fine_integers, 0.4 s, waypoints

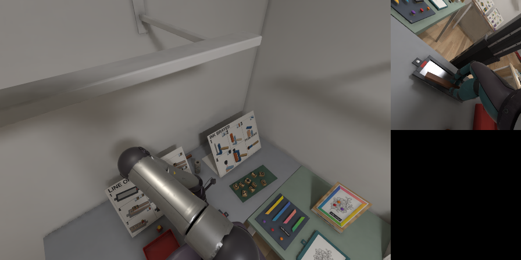R 273 -76 59, -2 8 -100, -98 -20 1, 9, tips 15 32 125, 25 55 126, 6 57 125, -10 43 56, -22 41 51. Base. Camera 17 118 986, 65 -32 -69, -44 -90 0
27308,-7613,5948,-23879,19594,1105,887,1537,3247,12468,2474,5540,12611,647,5727,12469,-997,4310,5581,-2208,4149,5052,0,0,0

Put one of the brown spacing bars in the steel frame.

27315,-7584,5662,-23871,19585,1070,0,1893,4936,11960,2219,4568,12241,590,5075,12152,-1007,4325,5574,-2179,4150,5041,-14,-9,-2
